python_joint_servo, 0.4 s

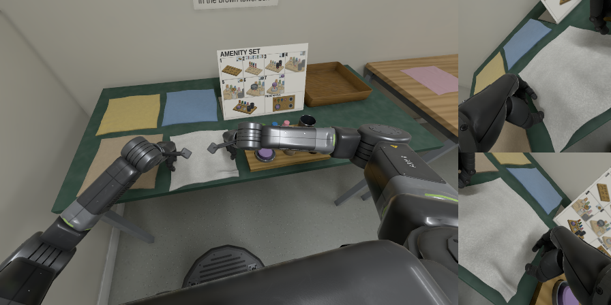R joints 64 39 -84 110 32 -71 68, 471 -107 50, 0 -1 -100, 99 16 -1, 16, tips 15 25 124, 15 69 125, 6 43 74, -10 41 66, -22 39 59. L joints 35 30 -48 111 22 -83 44, 466 110 50, -1 0 -100, -99 16 1, 16, tips 15 -25 125, 15 -69 126, 6 -43 74, -10 -40 66, -22 -39 60. Torso joints 332. Base. Head -12 52. Camera 73 -16 595, 59 -13 -80, -21 -98 0
right.servo_j([1.112, 0.686, -1.465, 1.926, 0.566, -1.237, 1.190])
right.gripper.move(0.016)
right.move_thumb(0.015, 0.025, 0.124)
right.move_index(0.015, 0.069, 0.125)
right.move_middle(0.006, 0.043, 0.074)
right.move_ring(-0.010, 0.041, 0.066)
right.move_little(-0.022, 0.039, 0.059)
left.servo_j([0.619, 0.518, -0.836, 1.942, 0.377, -1.453, 0.767])
left.gripper.move(0.016)
left.move_thumb(0.015, -0.025, 0.125)
left.move_index(0.015, -0.069, 0.126)
left.move_middle(0.006, -0.043, 0.074)
left.move_ring(-0.010, -0.040, 0.066)
left.move_little(-0.022, -0.039, 0.060)
torso.move(0.332)
base.move(0.000, 0.000, 0.000)
head.move(-0.209, 0.909)

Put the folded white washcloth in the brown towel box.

right.servo_j([1.120, 0.647, -1.452, 1.805, 0.592, -1.177, 1.130])
right.move_thumb(0.015, 0.025, 0.125)
right.move_index(0.015, 0.070, 0.125)
right.move_middle(0.006, 0.043, 0.073)
right.move_ring(-0.010, 0.041, 0.065)
right.move_little(-0.021, 0.039, 0.059)
left.servo_j([0.665, 0.476, -0.832, 1.806, 0.391, -1.388, 0.715])
left.move_middle(0.006, -0.044, 0.074)
left.move_little(-0.021, -0.039, 0.059)
